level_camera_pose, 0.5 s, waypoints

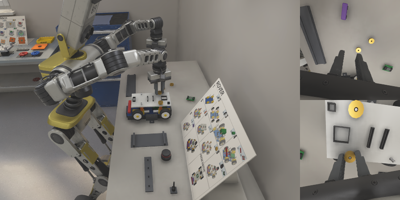R 31 646 954, 0 100 0, -93 0 -36, 24. L 24 572 1197, 0 100 0, 96 0 -29, 26. Base. Camera 753, -2 59 81, 100 3 0
R508662489500600500407500464024 L506643549500600500596500471026 B500500500

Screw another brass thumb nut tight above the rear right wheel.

R508662488500600499403500475039
